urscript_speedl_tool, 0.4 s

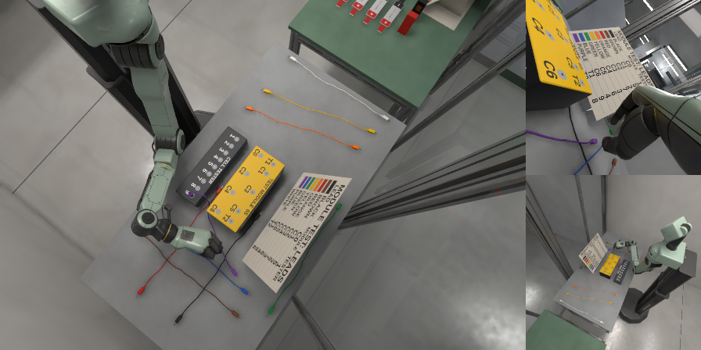R -174 1172 -12, 36 82 -45, 92 -40 0, 15, tips 20 32 148, 20 80 150, 8 52 89, -13 48 80. Base. Camera 1289, 0 98 22, 100 0 0

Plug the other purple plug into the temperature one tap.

speedl(in_tool([-0.034, 0.031, 0.092, -0.11, -0.25, -0.65]), a=5)
rq_move(221)
set_thumb([0.000, 0.000, 0.000])
set_index([0.000, 0.000, 0.000])
set_middle([0.000, 0.000, 0.000])
set_ring([0.000, 0.000, 0.000])
set_base([0.000, 0.000, 0.000])
